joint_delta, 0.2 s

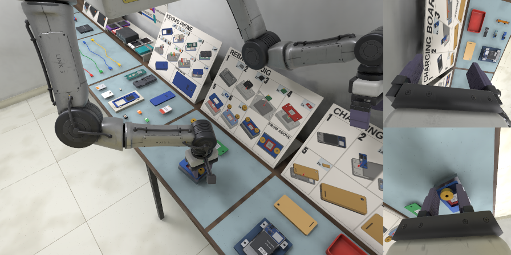R joints 21 17 -69 85 26 -79 75, 344 -49 51, 1 -1 -100, -22 -97 0, 38. L joints 31 6 -1 90 6 -99 0, 617 273 329, 38 0 -93, 0 -100 0, 94. Torso joints 598. Base. Camera 683 -358 747, -54 43 -73, 62 79 0

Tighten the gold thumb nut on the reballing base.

R528509457500525514370500 B500500500
